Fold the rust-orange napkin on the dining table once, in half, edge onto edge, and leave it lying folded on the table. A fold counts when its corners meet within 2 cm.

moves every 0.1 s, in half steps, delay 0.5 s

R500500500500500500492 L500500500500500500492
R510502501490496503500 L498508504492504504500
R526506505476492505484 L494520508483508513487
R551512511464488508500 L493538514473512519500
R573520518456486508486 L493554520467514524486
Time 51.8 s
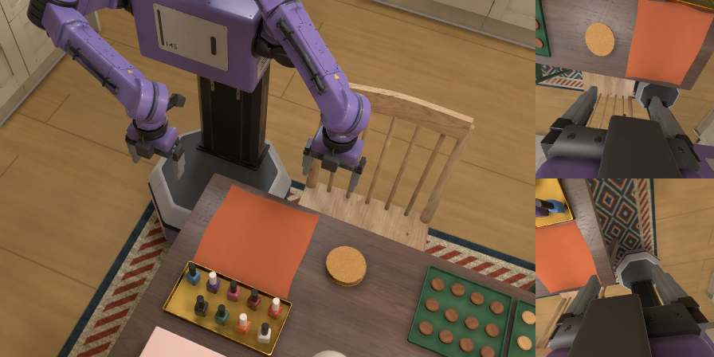C556 R449773438500600500408500539094e393715500 L543761424500600500408500539094e501682493

R587528522454484508500 L491566522465516524500e543482528
R593532521454484508486 L491574518465516524486e541488512
R593538521454482508500 L491576514465514524500e542492492
R589542521454484508487 L491576512467514524486e553494477
R585548524454484508500 L493576510467514524500e566498465
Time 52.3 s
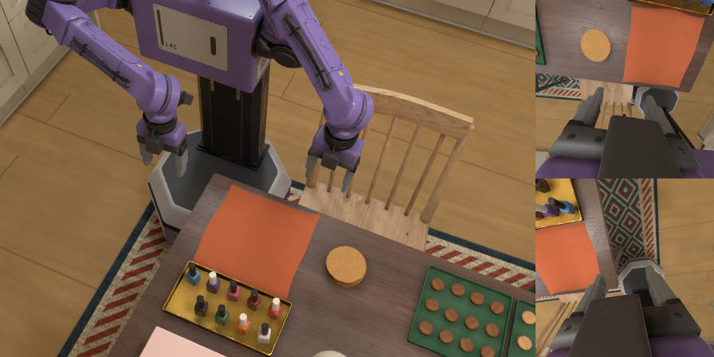C556 R455775439497599483406503534059e392713501 L542767426491599487411497545059e505679497

R583552522454484508500 L494576508465516524500e580504454
R565546517464486508500e555520483 L496560506471512518500e570508456
R539528510e517552471 L498536504
Re478582463
Re464600462
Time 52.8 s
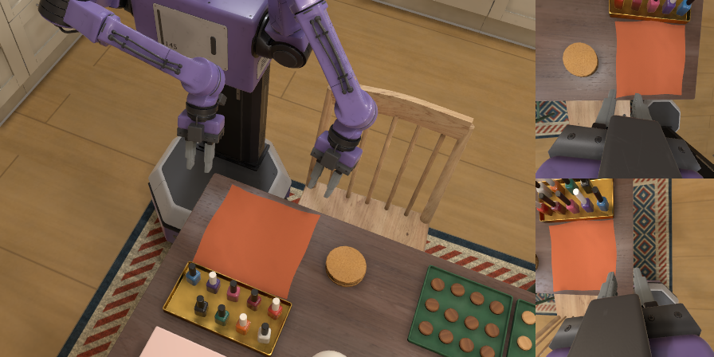C556 R474783444494587451402506521032e403711500 L539783429471589466417494555031e516677496

R496500500498500500500e464606468
Re473610473
Re479608481
Re485608487
R496502498e494608492 Le500498500
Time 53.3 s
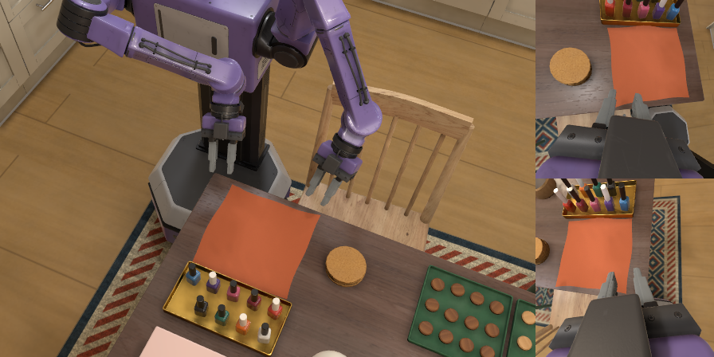C556 R483789446495578438401505514032e406722494 L539790429463582457420496560031e525679491

Re502606498
R498502498e510604503
R502504500498500500496e514600509 L500502500498500502497
R518524503486496503500e521584511 L498522500490506509500e531510474
R536548508472492505500e528564509 L494546500479510515500e561526445
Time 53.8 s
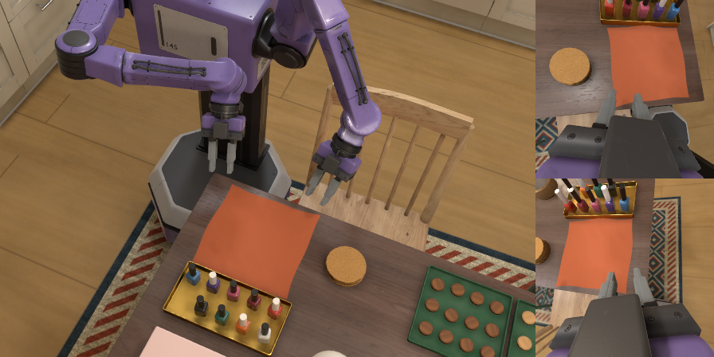C556 R483788446496578437401505514032e402744490 L539790429463582457420496560031e524679491

R547566510460488510500e528546509 L494564500471514522500e586542423
R546570508456484510500 L496566500467514524500e600556419
R534562506454484510500 L496554500465514524500e598562427
R522548505456484508500 L496540500465514522500e587564437
R512528501466488506500 L496522500475510515500e560548459
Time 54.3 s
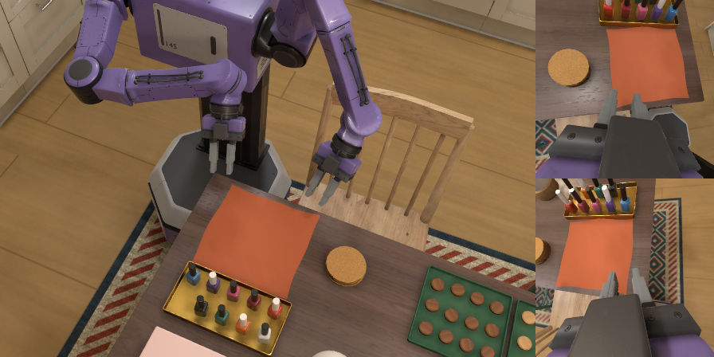C556 R485792446496574433401505512028e405764492 L538793430458578454422496563028e529680487

Le531528480
R502506500
L498500502498500502500
hold
L500500500
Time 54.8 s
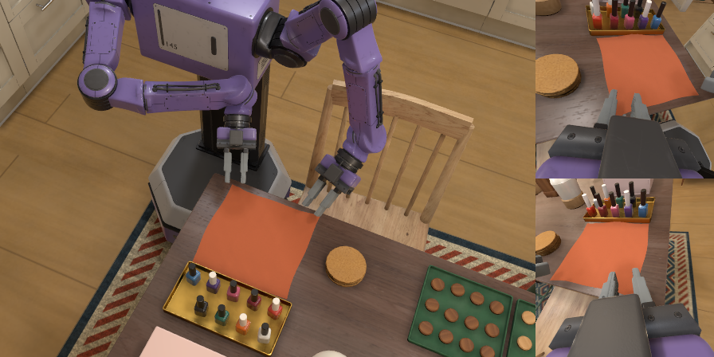C556 R492804447500549413400501500028e408770493 L537804429442558443430500571028e548692473

hold
R500508502 L500508502e495506490
R500528506 L498526506500502500500e496524470
R500542508 L500542508e502536458
R500544504 L500546504
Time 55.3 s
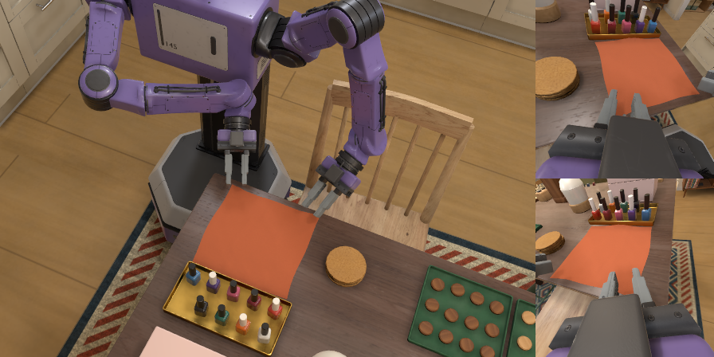C556 R492804447501547412400500499028e408770493 L537805429441555442430500572028e550693472

R502536502 L502538502
R500526502 L500526502
R500518502 L500516502
hold
L500512500
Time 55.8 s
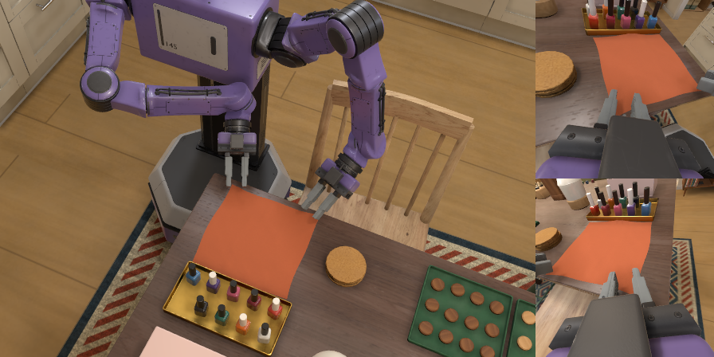C556 R492810448501547412400500499028e409772494 L537810430440556442431500572028e550698467

hold
L500512500504500498500
hold
R500512498504502500496 L500512500504500498496
R502510496 L496510498
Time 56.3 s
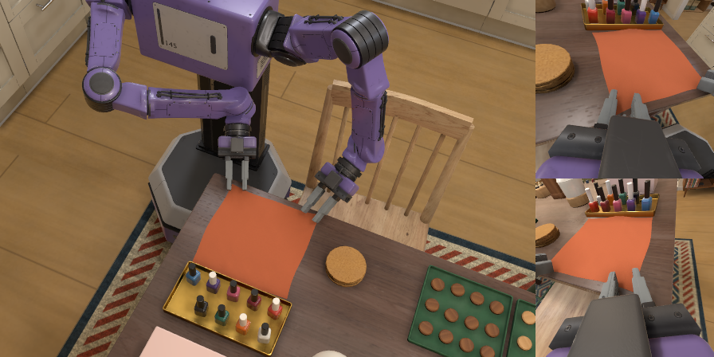C556 R492812449501545411400500499028e409774494 L537812430440554442431501572028e553701465

R506508494504502500490 L490508499504500498490
R509508489 L488508497
R509508488504500502494 L488508497502500498492
R509508488 L488508497
R507508490504500500495 L488508497502500498495
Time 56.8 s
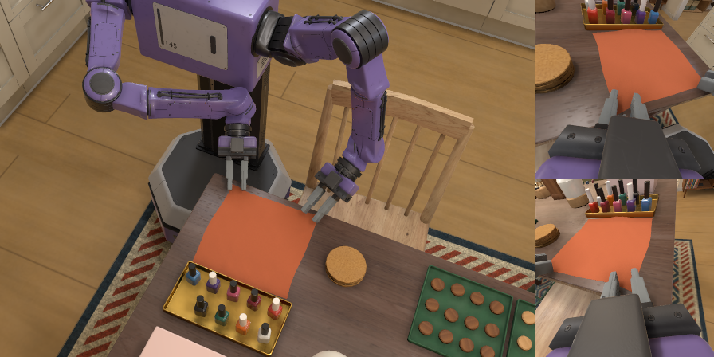C556 R492812449500545411400500500024e410774494 L537812431439554442431500572024e552701465

R505508490 L490508497
R504506492 L492506496
R501494490 L492494492
R497478484 L491478486504500500500
R491458472508498496500e476494499 L489458475510502499500
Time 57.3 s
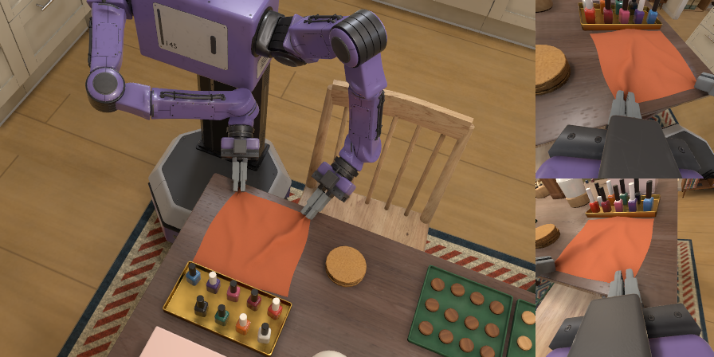C556 R494812447500546411400500500002e412774494 L535812431440555442431501572002e551700465

R484446467511496489500 L486446469516504501500
R485456473509496488500 L489456475514504499500
hold
R498492494
hold
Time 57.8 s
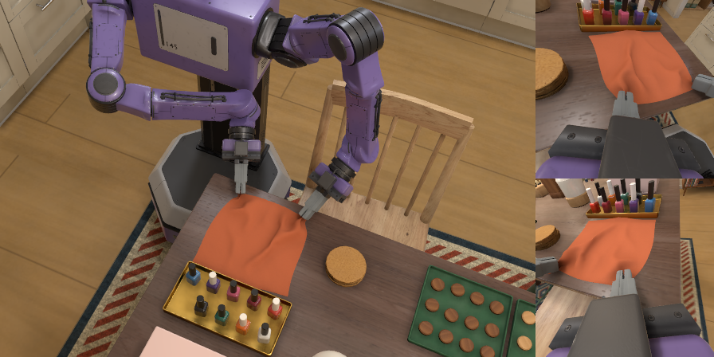C556 R495810444500548412400500500002e411773494 L533810428440557444431499572002e548697467

hold
hold
hold
hold
R495488490506498494500 L495486490508502502500
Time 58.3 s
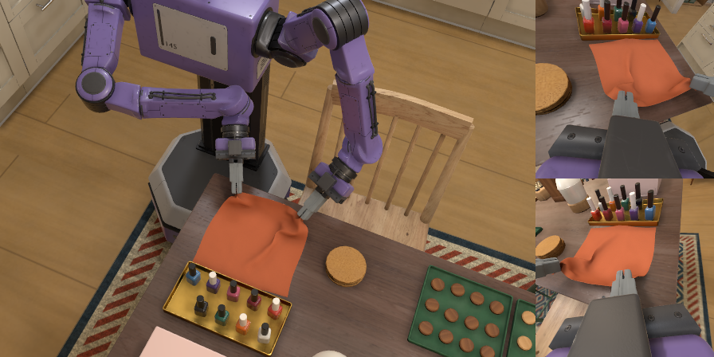C556 R493804441505551414400506498002e406773494 L532804425439560448432494573002e542692470

R489474481511496487500 L491472480516504501500
R484462471515494483500 L487460473522506501500e449480513
R482458469515494481500 L486460471526506501500
R484462467515494481500 L486464469526506501500
R484466467515494481500 L486468469524506501500
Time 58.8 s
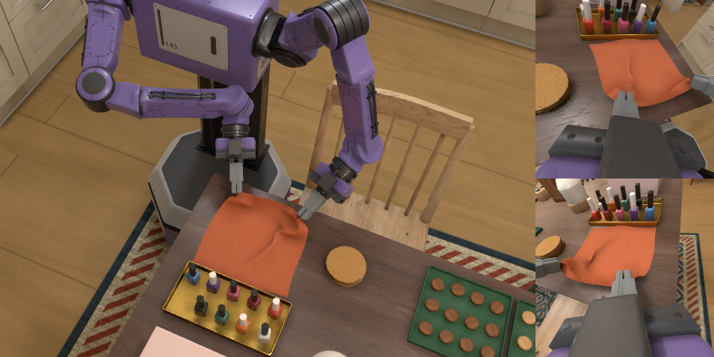C556 R493804441505552415400506498002e406773494 L532804425439560449432494573002e541692470

R484468465515492481500e480514509 L486470467524506501500
R484470465515494481500e484514509 L486470467524506501500
R484476465515494481500e488516509 L486476467524506501500
R484484465515494481500e492516508 L484484465524506501500
R484490463515494481500e492516508 L486490465524504501500
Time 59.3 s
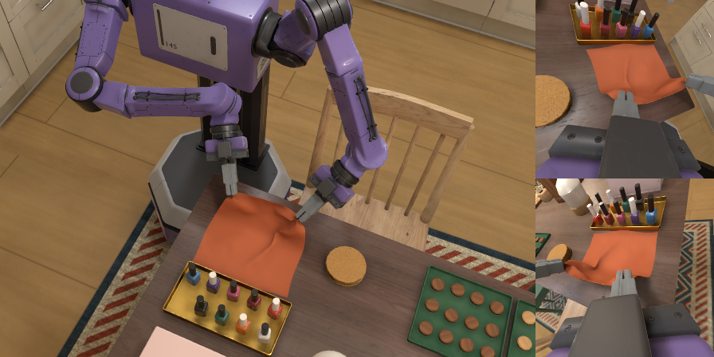C556 R490796434515560422402519496002e400774496 L529796419436568463436480574002e532688472

R482494461517494481500e494514508 L484494463526506501500
R478504453521492477500e499520510 L480504457530506500500
R473516443525490473500e503524512 L475516447536508502500
R471534435526490469500e509528512 L473532439540510502500
R471544433528490466500e516524509 L473544437542510502500
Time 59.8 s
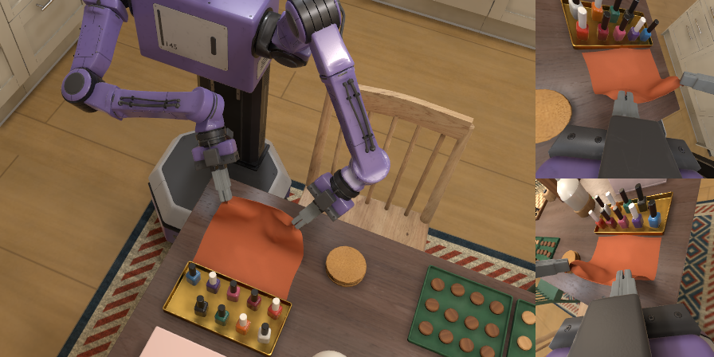C556 R486791427527566430406533494002e397777497 L526791411435572478439467572002e528690469

R473554437526490467500e518516503 L475554441542510500500
R475558445526490469500e516502497 L477556445542508500500
R480556453526490469500e514488491 L480556455540508502500
R484550461526490469500e517480485 L484552463540508502500
R488540471525492471500e517478485 L489544475538508502500
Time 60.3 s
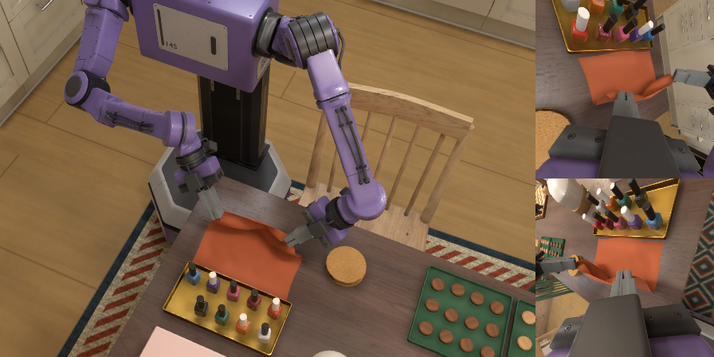C556 R481796413546571447415553497002e398782499 L521796399433574505445446563002e529702458

R491530480523492473500e517476485 L493532482534506500500
R493518490 L497518490522504501500
hold
hold
L500498502500500500500
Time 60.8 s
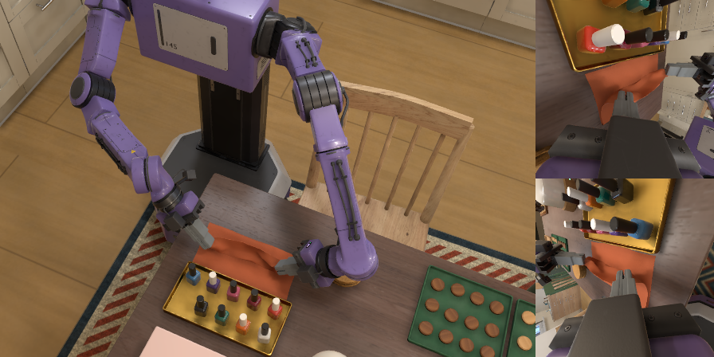C556 R477807405563568463428569502002e402780498 L517807391434569529449430549002e534726445

R500500502502500500500
R500500500 L498500500
hold
hold
hold
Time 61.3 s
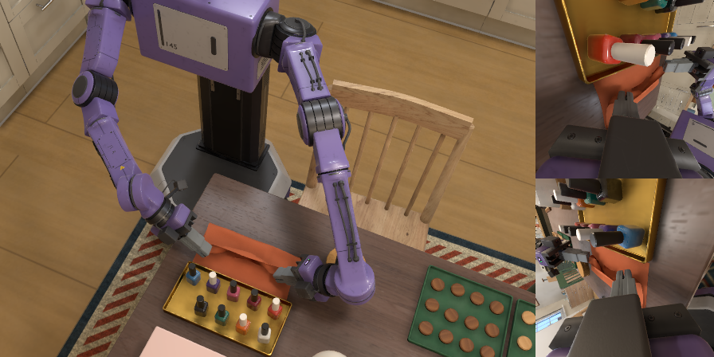C556 R477809403569565469433574505002e403778497 L517809390434565537450425543002e536736443

hold
hold
hold
R502484506 L504484506
R505468516e474490499 L507468514
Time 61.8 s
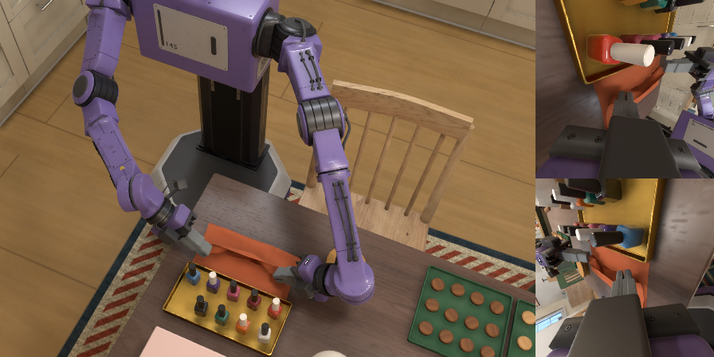C556 R477809403569565469433574506002e404777496 L517809390434566537450425543002e536736443

R510448530e460488502 L511450527
R514440543 L516440541
R521440553 L521440551
R523448559 L521446557
R523466557 L521466555
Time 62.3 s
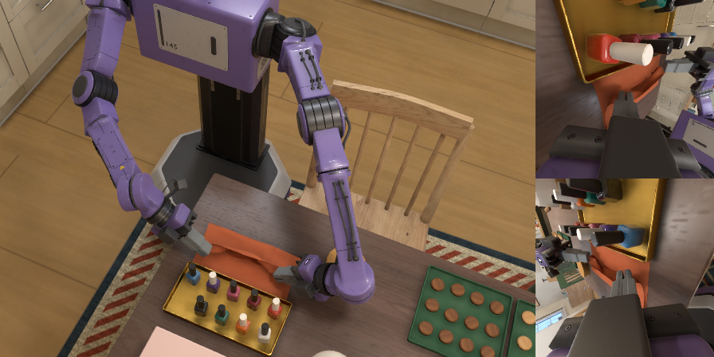C556 R477807404569566469433574506002e402777496 L518807390434566537450425543002e536733443

R518486547 L518484547e495456518
R509508524 L509508524
R498526494 L498524496
R488538471 L489538473
R484544459 L484544459
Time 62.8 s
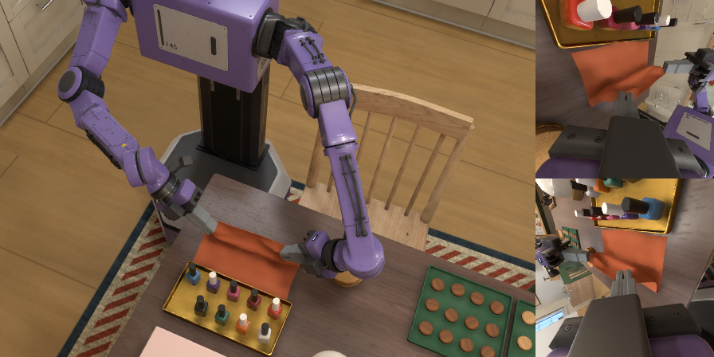C556 R481796414569565469433574506002e394776498 L521796400434566536450425544002e537717449

R482544455 L482546453
R482544455 L482544453
R482538459 L482538459
R486530467 L484530465
R491520476 L489520475
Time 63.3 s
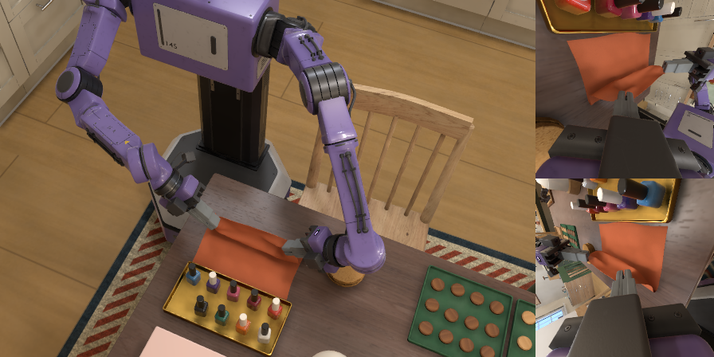C556 R480800414569565470433574506002e394777498 L521801400434565537450425543002e536720447

R493514486 L493512482
hold
hold
R500500500
L500500500
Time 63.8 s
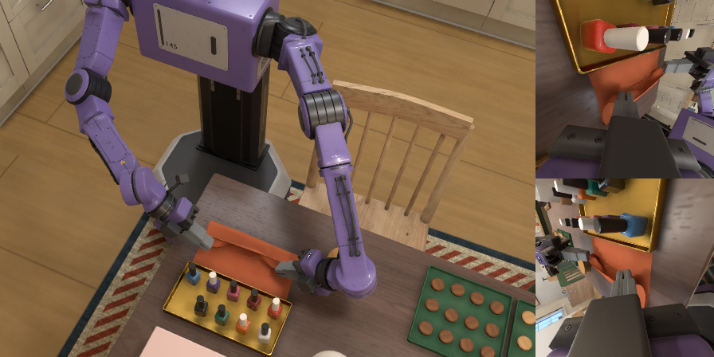C556 R477808406569565470433574506002e400776497 L518808391434565537450425543002e536733443

hold
hold
hold
R500498500500500500525 L500498500500500500524
hold
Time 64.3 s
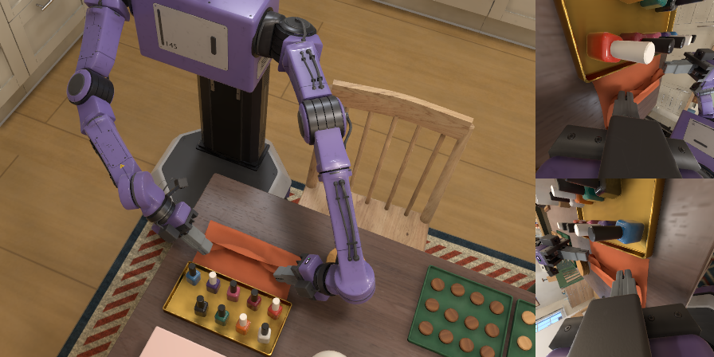C556 R477809405569565469433574506002e401776496 L517809390434566537450425543002e537735443

R500496498 L498496498
R498494496 L498494496
R498488494498498502500 L496488494498502498500
R495482490496498504500 L496482492494502498500
R495466488493494510500 L495466488488504499500
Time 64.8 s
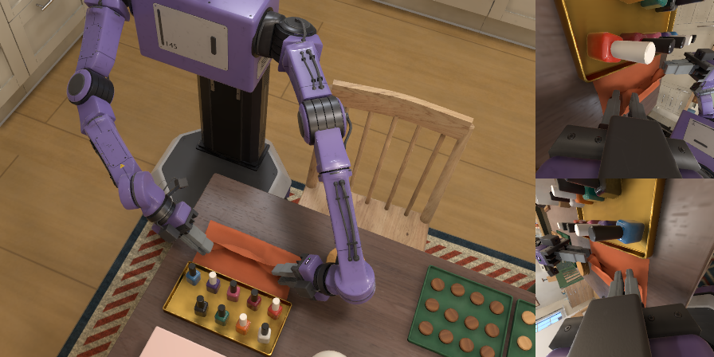C556 R477809405569565469433574506027e401776496 L517809390434566537450425543026e537735443

R493454486491492514500 L493454488482506499500
R495442488489492517500 L495440490478506499500e483438513
R498440492489492517500 L496440494478508497500
R500454496 L498454496
hold
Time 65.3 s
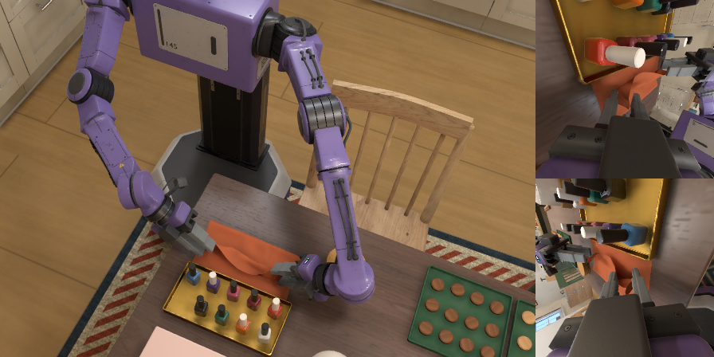C556 R477806403568566469431572504027e402774495 L517806389435567536450427546026e536733443

R500492500498498502500
R502500500
hold
hold
hold
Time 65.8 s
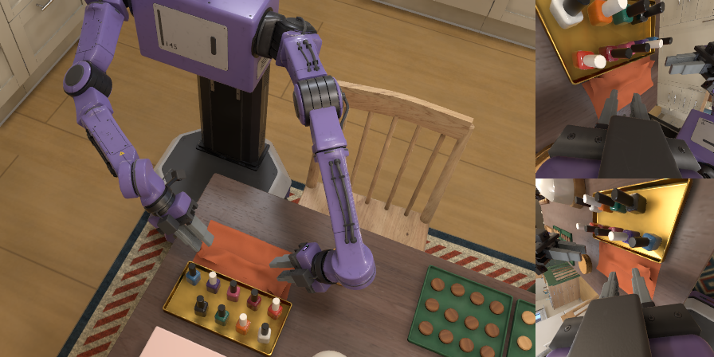C556 R476796402563571468424565496027e402766493 L516796387437572530451434557026e533723446

R494506502500504500491 L496504498488494497503
R490510505502508498500 L496508496478490491500
R482514507502510498500 L496510496467486488500
R478516509502512498500 L496508496465486486500
R479518511502514498500e475528513 L498512494463486484500
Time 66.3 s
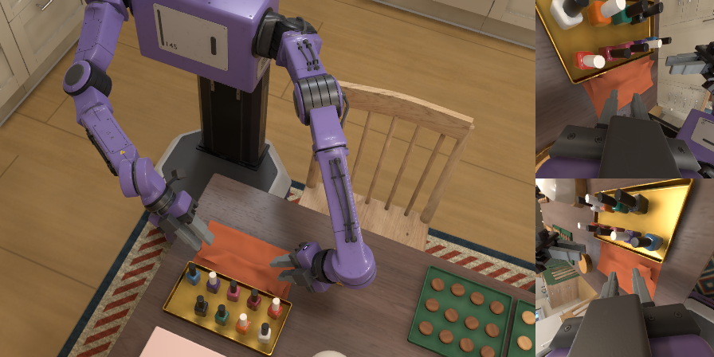C556 R476796402563571468424565495027e402766493 L516796387437572530451434557026e533723446

R481520511504514498500 L500518494465486484500
R483520511502514496500 L500520494465486484500
R481522511502514496500 L498522496465484486500
R485524511502514496500 L496524494463484486500
R486526509504512498500 L498528496463484486500e459476524
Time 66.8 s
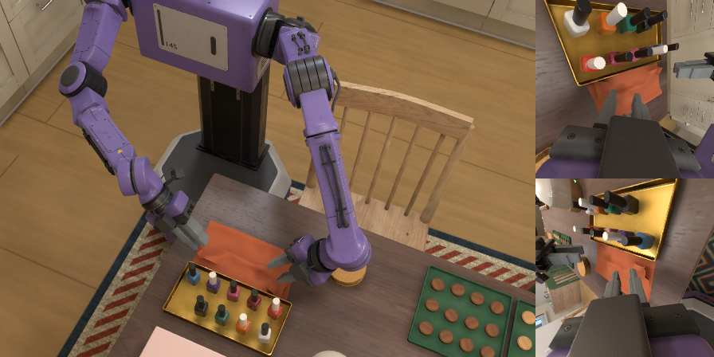C556 R473799403561571464425566502018e397769494 L515798386442582506440453565029e526712451

R492526506502510498500 L498532496465486484500
R498526502502508498500 L498534496465486484500
R504524498 L496536494465486486500
R508522494 L498536496467486486500
R512522491 L500534498477490489500
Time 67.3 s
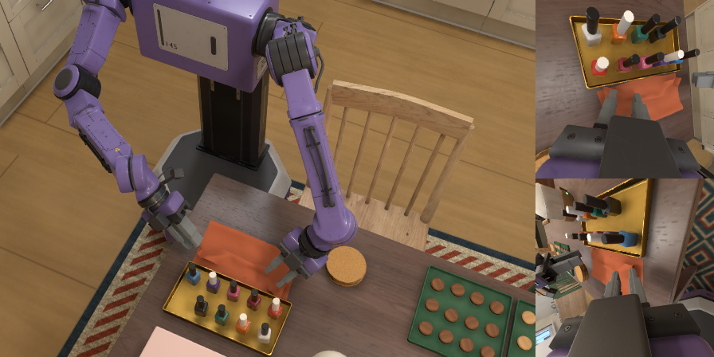C556 R469803405559570459427568510018e392775498 L514803385451585481430475567029e517704456

R514520491 L500530502488494493500
R514516491 L500524502
R512512491 L500518500
hold
hold
